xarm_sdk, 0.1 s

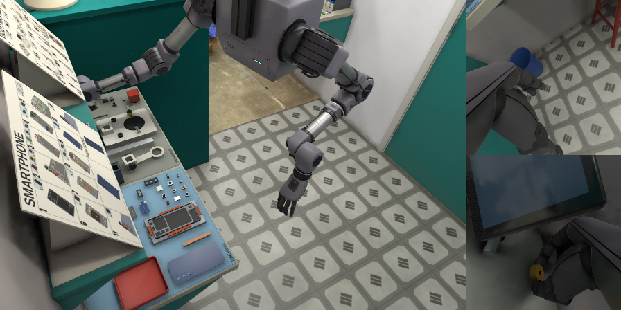R 579 -585 869, 25 -43 -86, 93 35 10, 9, tips 13 28 124, 22 60 125, 5 44 72, -11 40 64, -27 37 57. L 82 305 826, -33 10 -94, -94 8 34, 96, tips 15 12 123, 26 -105 124, 5 -106 125, -16 -106 122, -40 -102 103. Base. Camera 794 649 1857, -50 -47 -73, -72 69 5
right.set_servo_cartesian([578.8, -585.1, 869.1, 173.5, 29.5, 107.4])
right.set_gripper_position(78)
right.move_thumb(12.9, 28.2, 123.9)
right.move_index(21.6, 60.5, 125.2)
right.move_middle(5.0, 43.6, 71.9)
right.move_ring(-11.3, 40.0, 63.8)
right.move_little(-27.1, 37.5, 57.2)
left.set_servo_cartesian([82.2, 305.0, 825.6, 160.0, 4.0, -96.0])
left.set_gripper_position(850)
left.move_thumb(15.0, 12.0, 123.1)
left.move_index(25.9, -105.4, 124.4)
left.move_middle(5.0, -106.2, 125.3)
left.move_ring(-16.1, -106.4, 121.7)
left.move_little(-39.7, -102.0, 103.2)
base.move(0.0, 0.0, 0.0)

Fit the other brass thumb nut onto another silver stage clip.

right.set_servo_cartesian([577.0, -586.2, 875.1, 173.5, 29.5, 107.1])
right.set_gripper_position(0)
right.move_thumb(17.0, 48.9, 117.3)
right.move_index(19.8, 41.7, 117.4)
right.move_middle(5.0, 43.6, 68.9)
right.move_ring(-11.4, 40.0, 60.8)
right.move_little(-27.1, 37.5, 55.3)
